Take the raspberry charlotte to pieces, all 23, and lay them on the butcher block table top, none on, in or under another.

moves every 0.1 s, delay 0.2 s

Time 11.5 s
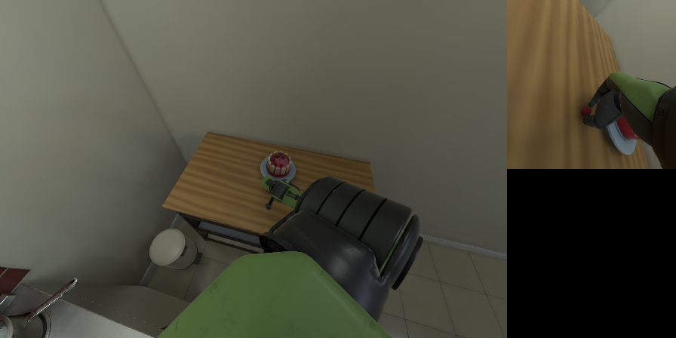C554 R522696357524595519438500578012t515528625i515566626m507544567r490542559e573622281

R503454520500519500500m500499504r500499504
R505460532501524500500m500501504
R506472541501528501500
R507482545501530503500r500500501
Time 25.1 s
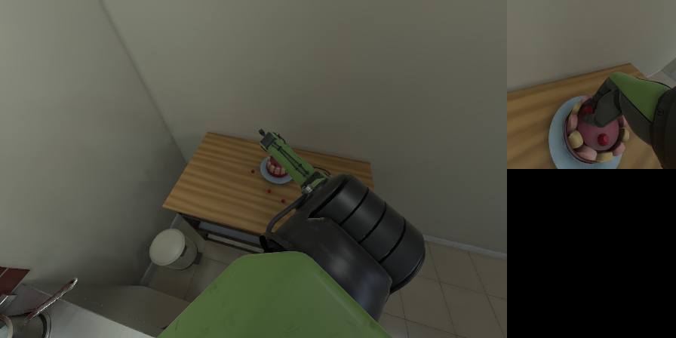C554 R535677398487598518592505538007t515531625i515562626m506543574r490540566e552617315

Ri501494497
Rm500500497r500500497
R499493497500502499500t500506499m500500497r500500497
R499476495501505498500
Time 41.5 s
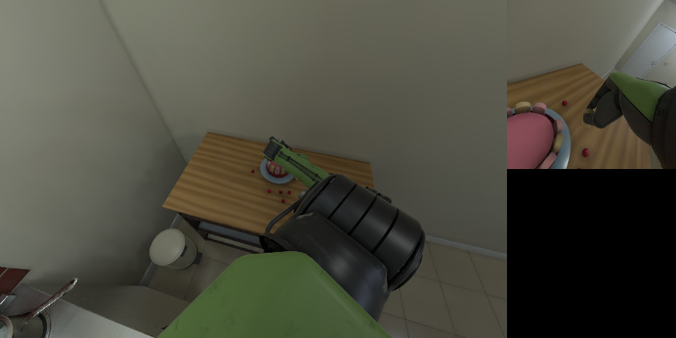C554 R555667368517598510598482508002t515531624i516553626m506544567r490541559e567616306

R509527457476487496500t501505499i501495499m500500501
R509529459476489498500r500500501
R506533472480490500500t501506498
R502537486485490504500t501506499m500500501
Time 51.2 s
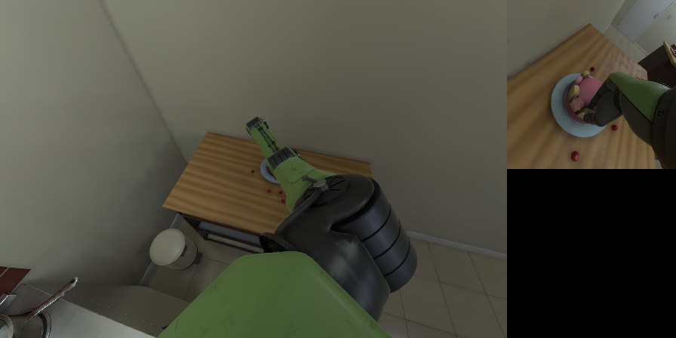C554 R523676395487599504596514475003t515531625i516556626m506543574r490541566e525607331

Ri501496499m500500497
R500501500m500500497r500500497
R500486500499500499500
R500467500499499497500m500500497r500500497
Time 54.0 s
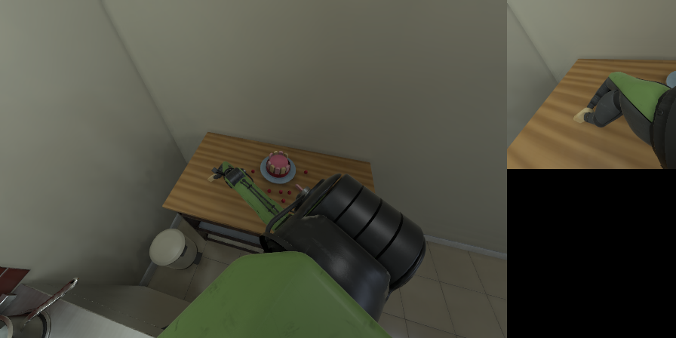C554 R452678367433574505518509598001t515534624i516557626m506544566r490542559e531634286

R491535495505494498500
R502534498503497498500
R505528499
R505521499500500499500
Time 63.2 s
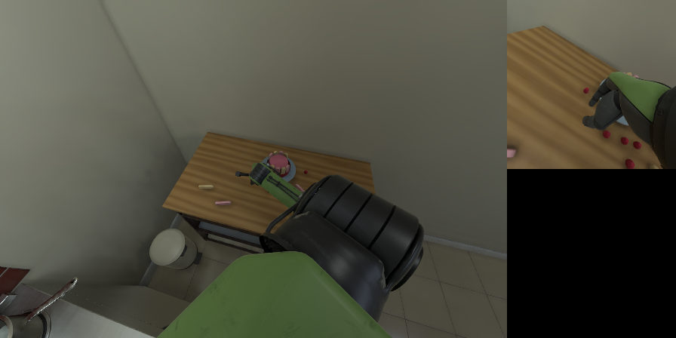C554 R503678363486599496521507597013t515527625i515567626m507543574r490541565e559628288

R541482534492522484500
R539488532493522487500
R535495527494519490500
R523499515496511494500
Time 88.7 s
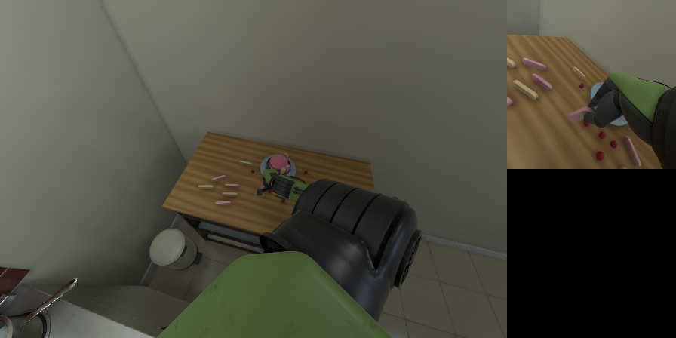C554 R514674347484599504487494599002t515533624i516556626m506544567r490541559e586612284

R485530469495504520500
R493536479495506516500
R500536489496506510500
R504533496498504504500t501505499i501494498
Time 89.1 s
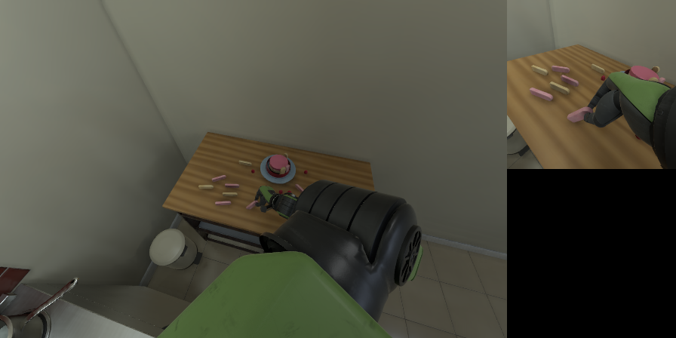C554 R505685333456590498491498600002t515533624i516556626m506544567r490541559e584616268

R505526500m500500501r500500501
R504519500
R502510500t501506498i501495498
R501504500
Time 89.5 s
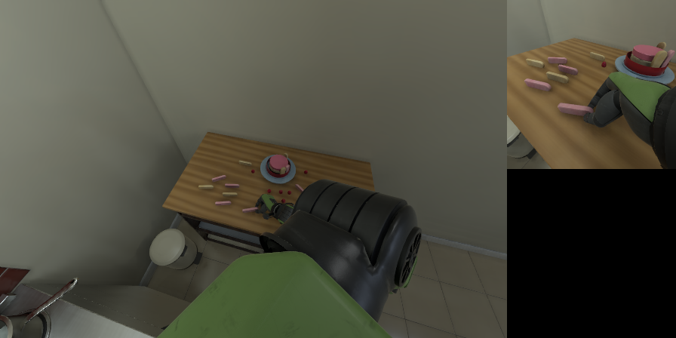C554 R506697331450587498495500600002t515533625i516555626m506544567r490541559e578621263

hold
hold
hold
hold
R500501500t500503500i500498500
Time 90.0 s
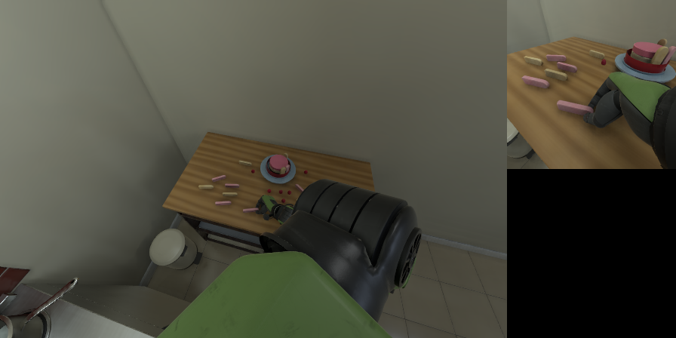C554 R506699332450587498495500600002t516533624i516555625m506544568r490541560e577622263

R500502500t500501500i500500501
R500501500t500498500i500501500
R500498500t500497500i500502499
R501489502501499499500t500496500i500504499
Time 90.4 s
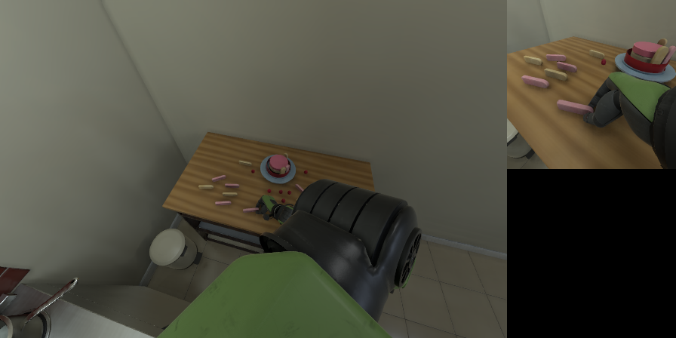C554 R506699332450587498495500600003t516532625i516557627m506544568r490541560e577622263

R503479505503496498500t500493500i499510500m500500502r500500502
R511473515507490492500t500496500i499509500m500499503r500499504
R520473527511485485500t500499500m500500505r500499504
R526476534513483481500m500499503r500499504
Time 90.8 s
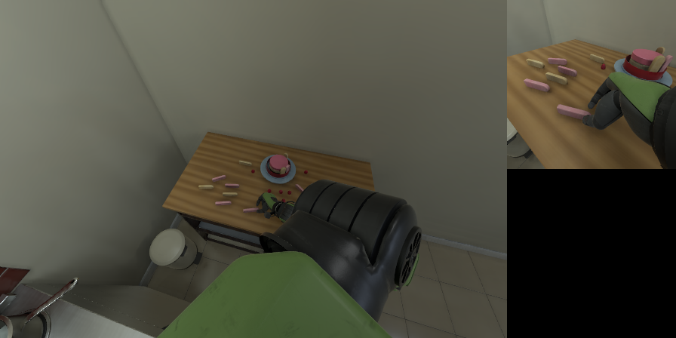C554 R508694333453588498491497600012t515526625i516563626m506544569r490541561e580619264

R527479536513483480500m500500502
R527479537513484478500m500500502
R527479538512485477500
R528479539512486476500
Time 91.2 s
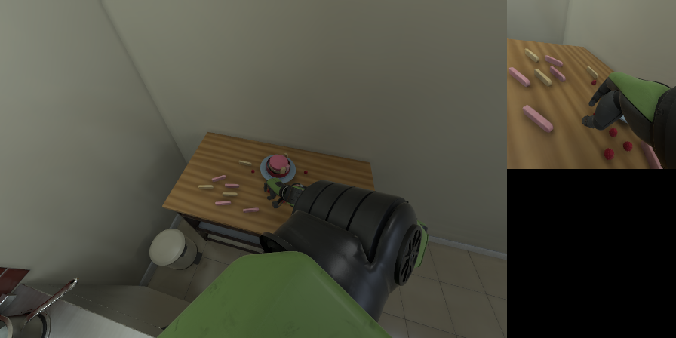C554 R519684347478597506465486593013t515527625i515567625m506543573r490540565e590609279

R530480540512487475500
R531480542511489475500
R532480543511492475500
R530487540509496480500
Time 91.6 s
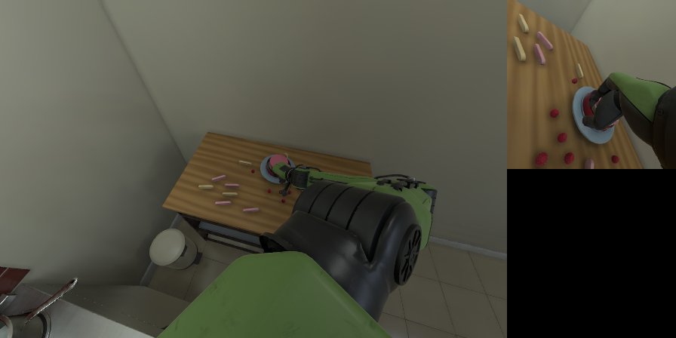C554 R533675364510597522442488581013t515527625i515567625m506543574r490540566e595596296

R525495533507500487500
R515499520504501494500
hold
hold
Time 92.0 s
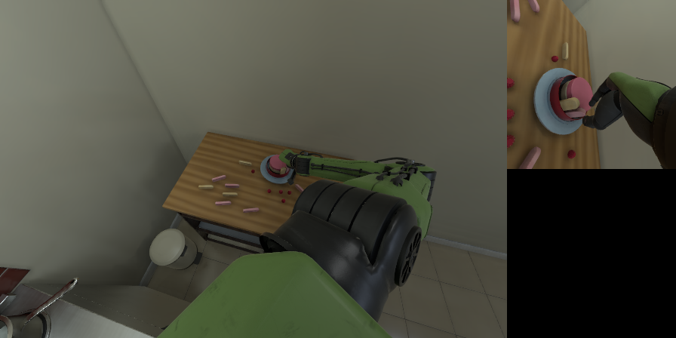C554 R546670380532589533436495577013t515527625i515567625m506543574r490540566e594590304

hold
hold
hold
hold
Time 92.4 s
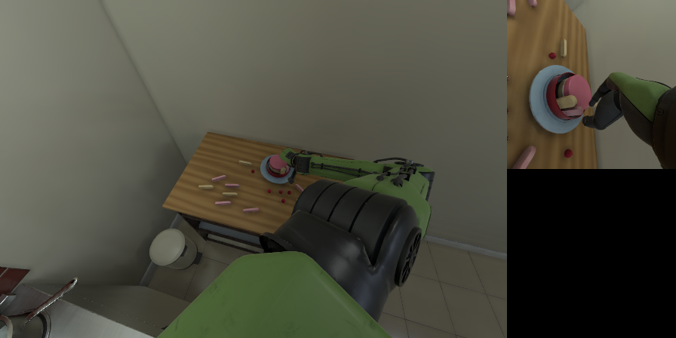C554 R547670381533588534436494577013t515527625i515567625m506543574r490540566e594590304

R499500500
hold
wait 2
R499509501t500506500i500495500
R498517502
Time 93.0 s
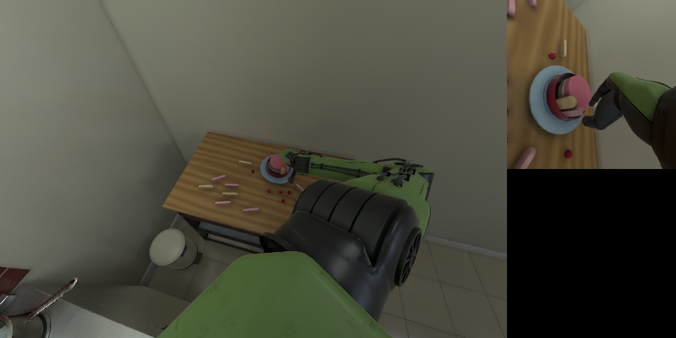C554 R546670381533588534436494577013t515527625i515567625m506543574r490540566e594591304

R498517501i500495500
R498512501t499505500i500494500
R499507500t499505500i500495500
Rt500505500i501494500
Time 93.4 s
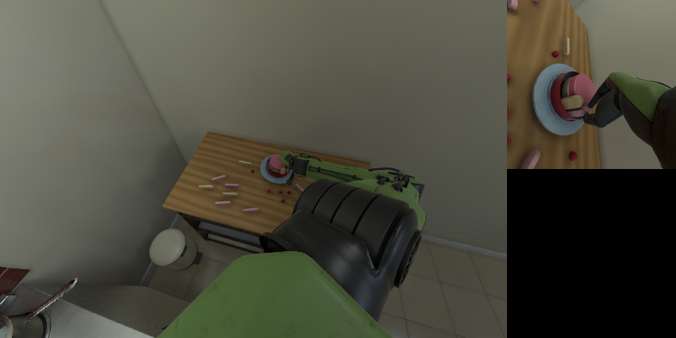C554 R546676381533588534436494577006t516532625i515563626m506543574r490540566e591598301

R500502500t500502499i500497499
Rt501505498i501493498m500500498r500500499
Rt501506498m500500497r500500497
Rt501508498i501493498m500500497
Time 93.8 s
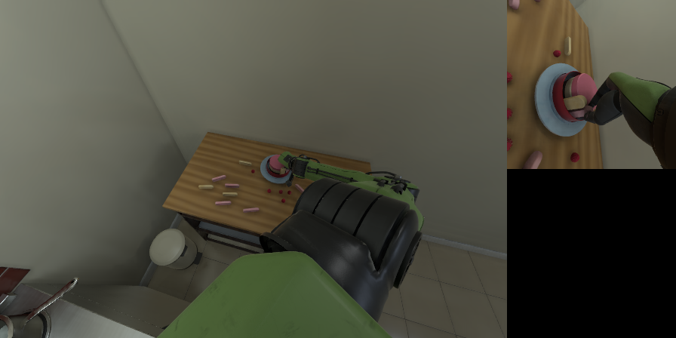C554 R545677382533588534436494577001t515535625i516559626m506543574r490540566e590600300

R501501499m500500497r500500497
R502488499t501507498m500500497r500500497
R501472499500500499500
R500458499501498495500i501494498m500500497r500501498
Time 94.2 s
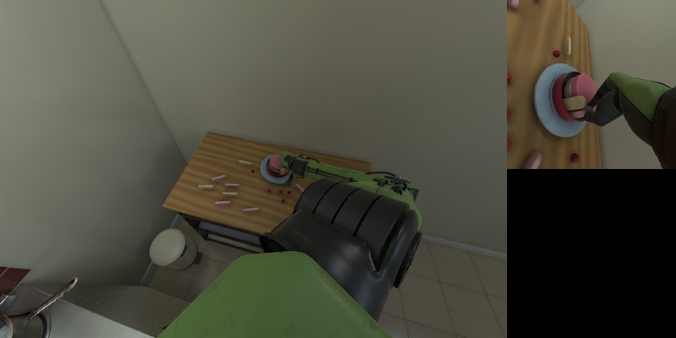C554 R545677382533588534436494577001t515535625i516558626m506543571r490540563e590600300

R498455497502496490500t501505499
R490464483500495491500t501506498
R482480466496496495500
R477497454492499505500t500507498
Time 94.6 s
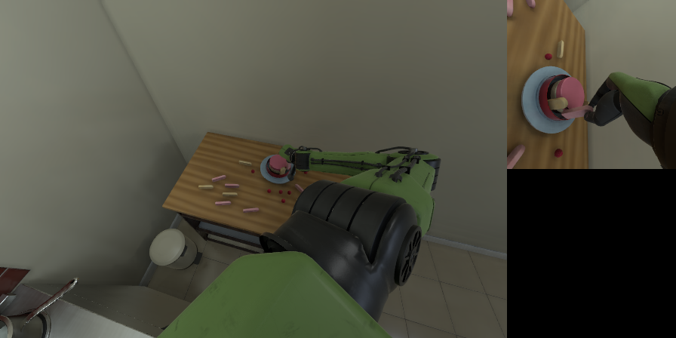C554 R545662382538585537434497575001t515535624i516558626m507544568r490541560e595581310

R476510449489504515500r500501499
R480519452487509521500
R483523459487512523500t501506499
R487526469489515523500i501495499
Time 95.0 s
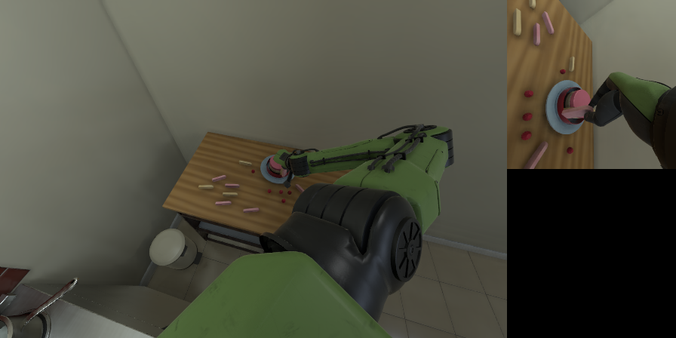C554 R537659365532590529433500574001t515535624i516558626m507544567r490541560e596573314

R490528478490518522500r500499501
R494531486491520520500t500506498
R497533491492522517500t500505498m500500501
R501537495493524515500
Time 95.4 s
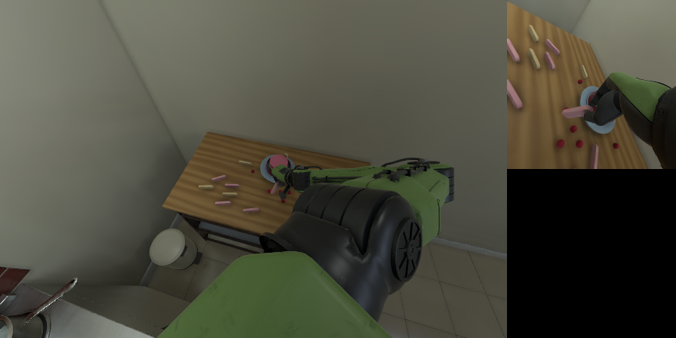C554 R529670350504599509451494587001t516535625i516558626m507544567r490542559e599587299

R503540499493525513500
R505539501494519509500
R506535501497511504500
R505528501499504501500
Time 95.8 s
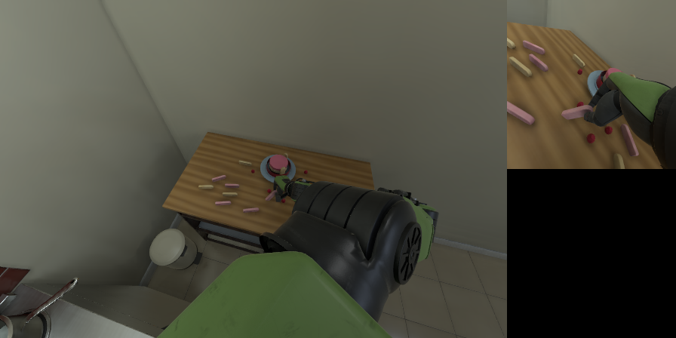C554 R529686347483599500485497599001t515535624i516558626m507544568r490541560e593604283

R504521501
R503512501
hold
hold
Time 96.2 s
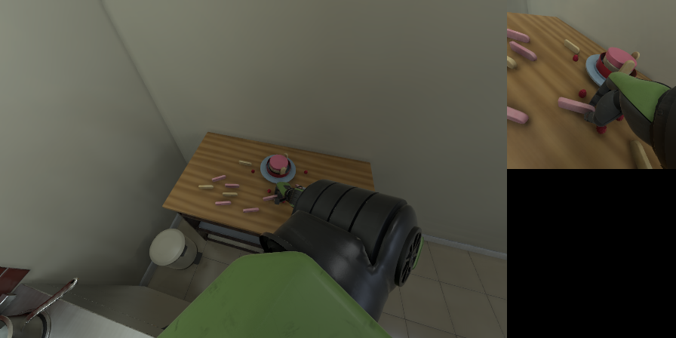C554 R531698347479598499495500600001t515535624i516558626m507544568r490541560e587612278

hold
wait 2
R501500500
hold
hold
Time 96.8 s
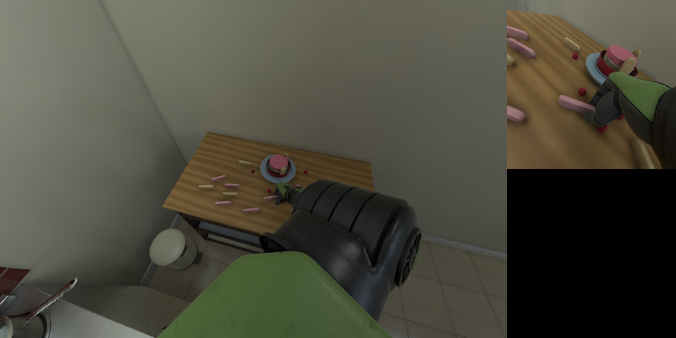C554 R531699347479598499494500600001t515535624i516558626m507544568r490541560e586613278

hold
Rt500503500i500497499
R500501500t500501500i500499500
Rt500499500i500501500
R500498500t500498500i500503500
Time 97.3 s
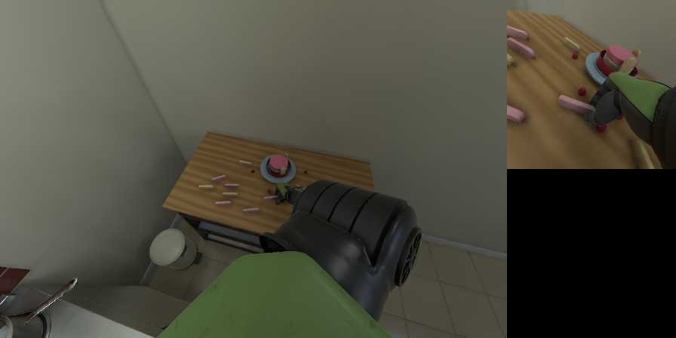C554 R531699347479598499494500600001t515535625i516558626m507544568r490541560e586613278

R500490500500500499500t500496500i500504500
R500481502501498497500t500494500i499507500m500500501r500500501
R501472512504494491500i499507500m500500502r500499503
R503468522506490485500t500496500m500499503r500499505
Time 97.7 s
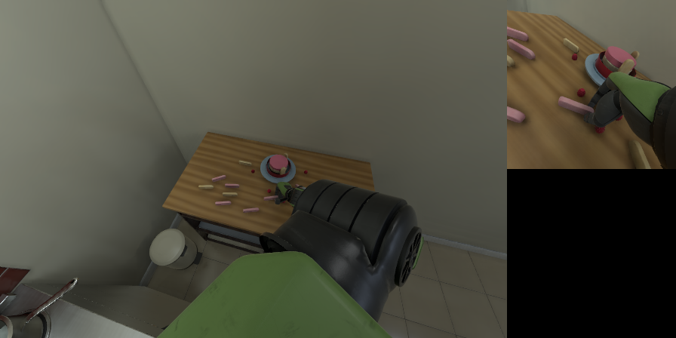C554 R531696348480598499494500600006t515532625i516562626m507544568r490541560e587612278

R505466531508489480500i499502500m500499503
R507467536508490477500m500499503r500500503
R508466540508492476500m500500502
R508468541507495478500i500499499m500501502
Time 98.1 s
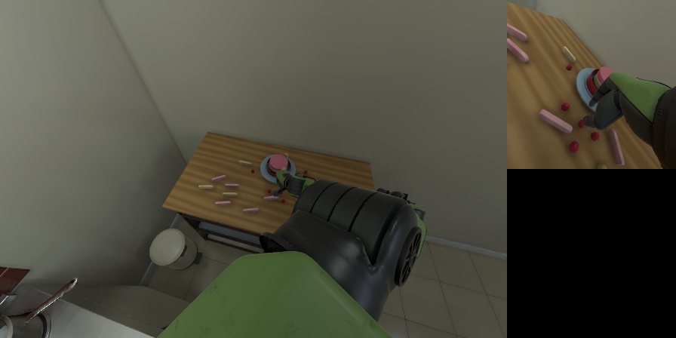C554 R534683358503600507480494598013t515527625i515567626m507543571r490540565e591605288

R508475539505499482500
R507485533503502487500
R504492520
R502496508501501498500
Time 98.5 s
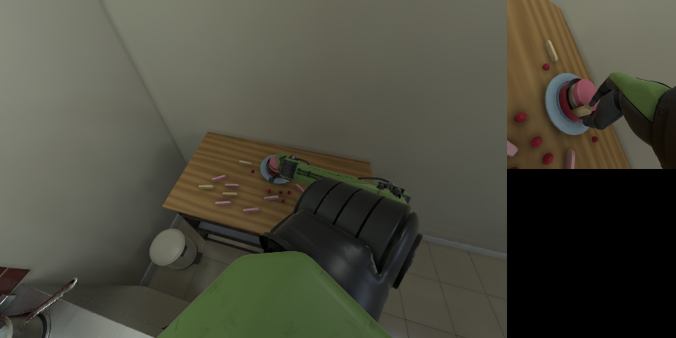C554 R539672374531594516473493596013t515527625i515567625m507543574r490540566e587605298

hold
hold
hold
hold
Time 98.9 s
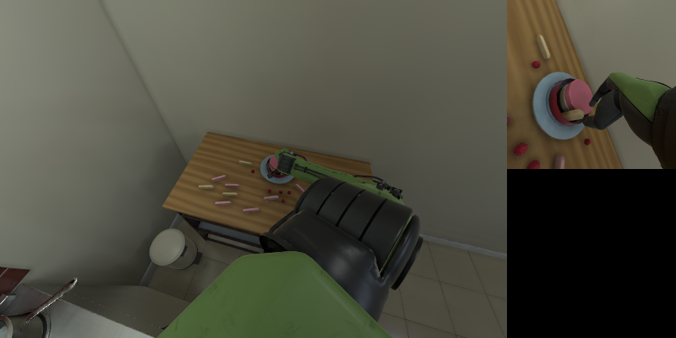C554 R540670378534592516474493596013t515527625i515567625m507543574r490540566e584606300

R500509500499499500500t500506500i500496500
R501517500498499501500
R501517500498500501500t500506500i500496500
R501511500t500506500i500495500
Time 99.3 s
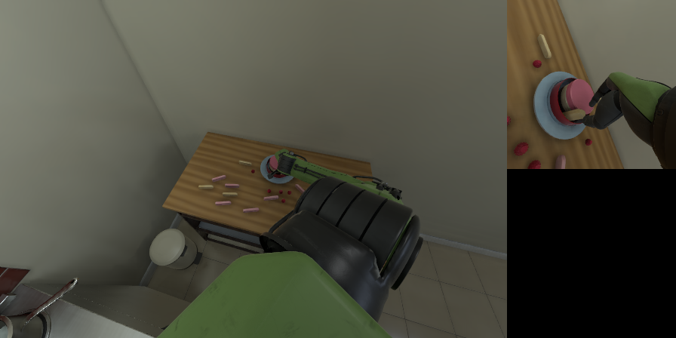C554 R540673378534593516473494596010t515529625i515565625m507543574r490540566e584607300

R500507500499500500500t500505500
R500503500t500505500i500495500
Rt500501499i500495500
Ri501494500
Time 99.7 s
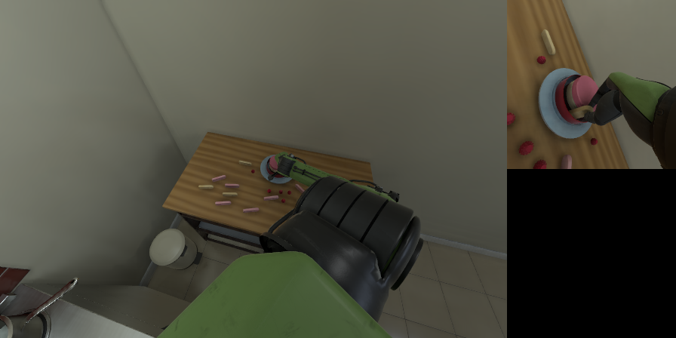C554 R540677378534593514473495596002t515535625i515561626m507543574r490540566e581610298

Rt501505499i501496499
Rt501510498i501494498m500500498r500500498
R500499499500500500500m500500497r500500497
R500483499502500499500i501493498m500500497
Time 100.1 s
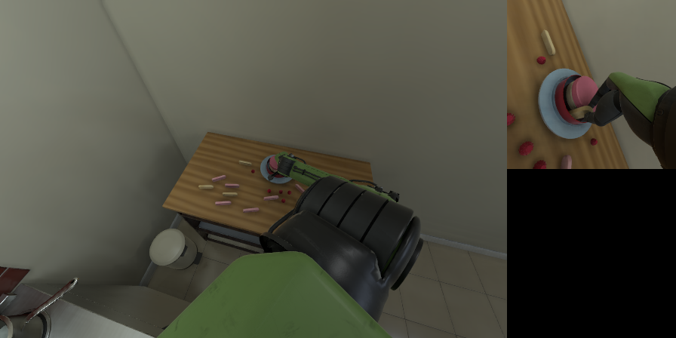C554 R540677378533593514473495596001t514535625i516559626m507543574r490540566e581610298

R498467498504500499500t501507498i501494498m500500497r500500497
R486468486503497504500m500500497
R473481472501494510500t501506498r500501498
R464499462498495517500
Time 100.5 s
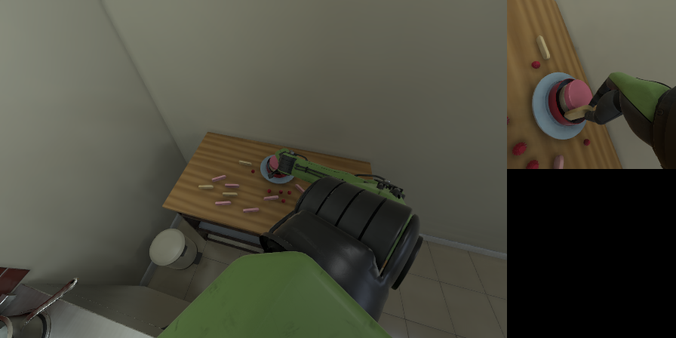C554 R539668377534592518473491596000t515537625i516560626m507544570r490540562e585605300

R459513459495498523500t501507498
R458520458493501527500i501493498m500500499
R458522459492503528500t501508498m500500498r500500499
R462524461491507528500
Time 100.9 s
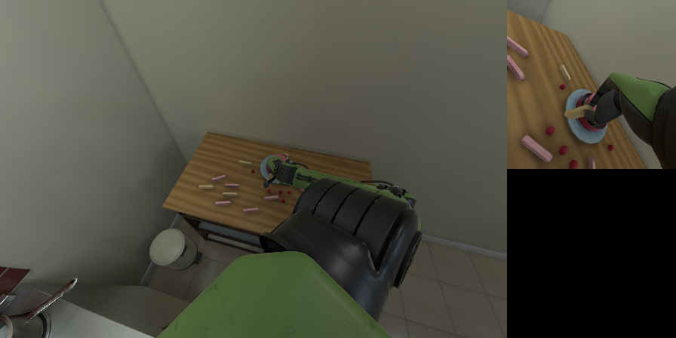C554 R523669362507599515471487595000t515537625i516559626m507544568r490541560e589604295

R466527464490510526500r500501499
R477534473490512521500
R488540484490513515500
R498540493492511509500
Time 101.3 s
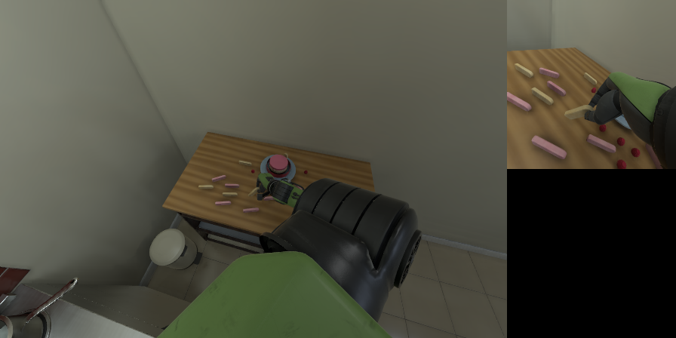C554 R506679347470595504486491599000t515537625i516560626m507544567r490542559e583616279

R503536498495506504500
R505528500498502501500t501506498
R505520500i501494498
R503510500m499500501r500499501
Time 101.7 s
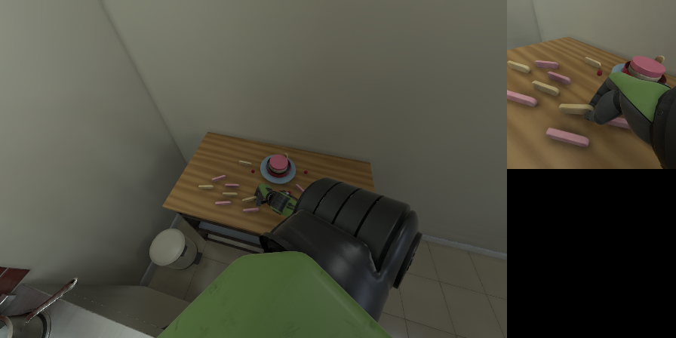C554 R505695343459591500499500600000t515537625i516559626m507544567r490542559e574623271

hold
R500500501
hold
Rt500504499i500496499
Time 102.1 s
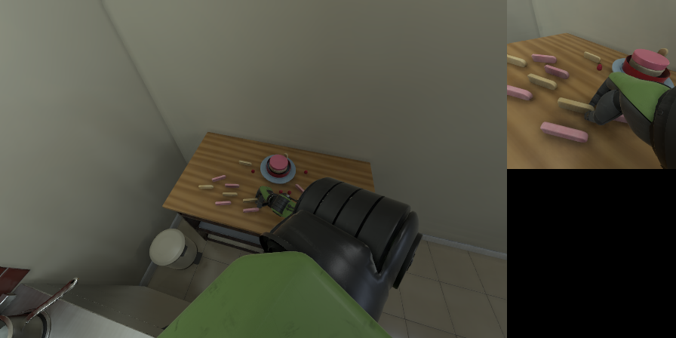C554 R506699344459591500499500600000t515537625i516559626m506544568r490541560e572624270

R500501500t500501500i500499500
Rt500499500i500501500
Rt500498500i500502500
R500498500t500496500i500503500
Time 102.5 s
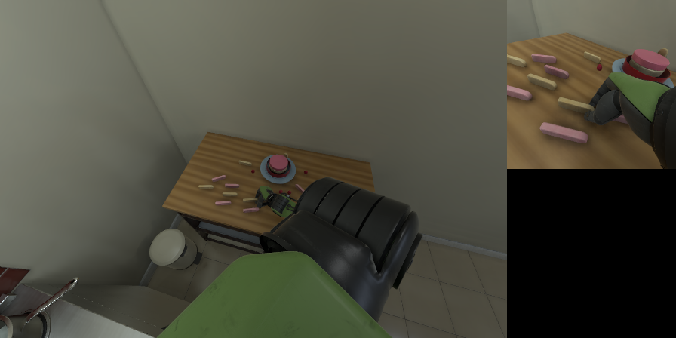C554 R506699344459591500499500600001t515536625i516560626m506544568r490541560e572625271

R500489500t500495500i500504500
R503478503501501501500t500492500i499507500m500500502r500499503
R513470515502503500500i499504500r500499504
R523468529502505499500m500501503r500499504
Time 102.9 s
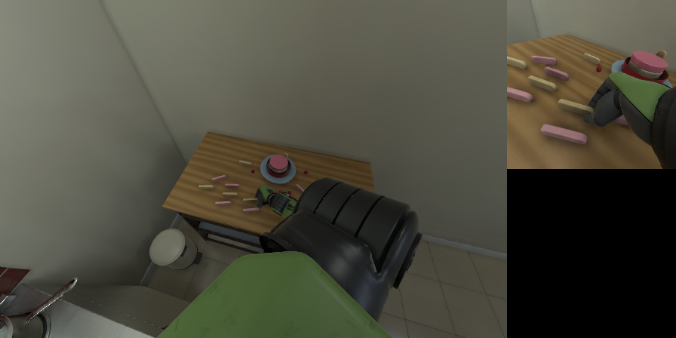C554 R506696344459591500500500600007t515532625i516563626m506544568r490541560e573624271

R531472540502508498500m500500502r500500503
R535477545502511497500m500500502
R537479547502514497500m500500502
R537480547502517498500m500500502
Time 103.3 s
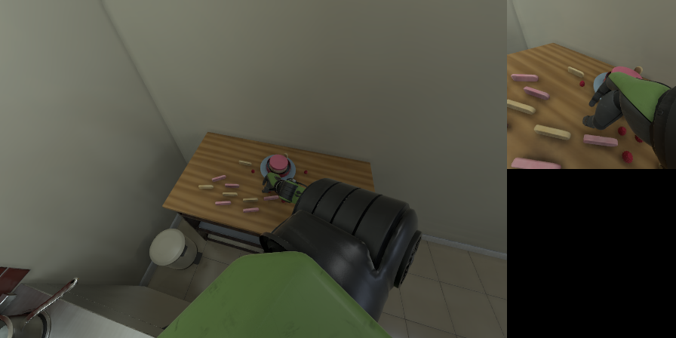C554 R516684357461592506509497600014t515527625i515567626m506544571r490540565e583615281

R537480548503519499500m500500502
R537480548504521500500m500500502
R537481548505523503500
R537483547505524505500m500500501
